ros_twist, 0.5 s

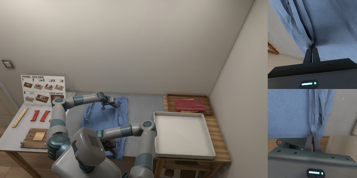R 353 95 31, 16 -30 -94, 41 -84 34, 6. L 753 351 30, 49 -24 -84, -33 84 -43, 4. Base. Camera -122 -322 1349, 62 34 -70, 49 -87 2

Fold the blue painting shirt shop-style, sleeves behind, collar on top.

right_twist: {linear: {x: -0.001, y: 0.001, z: 0.000}, angular: {x: 0.00, y: 0.00, z: 0.00}}
right_gripper: {position: 0.026}
left_twist: {linear: {x: 0.000, y: 0.000, z: -0.001}, angular: {x: 0.00, y: 0.00, z: 0.00}}
left_gripper: {position: 0.026}
cmd_vel: {linear: {x: 0.000, y: 0.000}, angular: {z: 0.000}}
